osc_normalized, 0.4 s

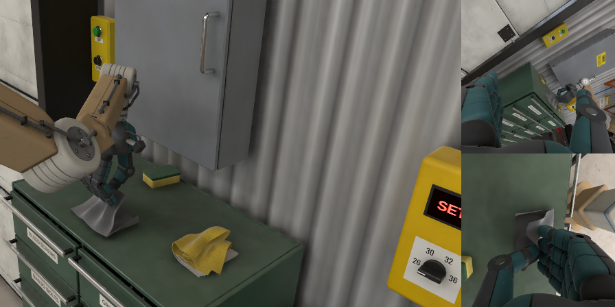R 512 -459 85, -10 10 -99, -69 71 14, 0, tips 0 -11 178, 43 10 182, 14 10 182, -14 10 182, -43 10 182. L 647 132 100, 42 -91 -3, -44 -24 87, 156, tips 0 96 180, 43 -93 184, 14 -93 184, -14 -93 184, -43 -93 184. Camera -474 -667 634, 91 -8 -40, -4 -99 9

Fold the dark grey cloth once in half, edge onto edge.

[0.096, -0.104, -0.135, 0.038, 0.022, 0.003, 1.00, 0.000, 0.000, 0.000, 0.000, 0.000, 0.000, 0.000, 0.000, 0.000, 0.000, 0.000, 0.000, 0.000, 0.000, 0.000, -0.002, 0.002, 0.001, 0.000, 0.000, 0.000, -1.00, 0.000, 0.000, 0.000, 0.000, 0.000, 0.000, 0.000, 0.000, 0.000, 0.000, 0.000, 0.000, 0.000, 0.000, 0.000]
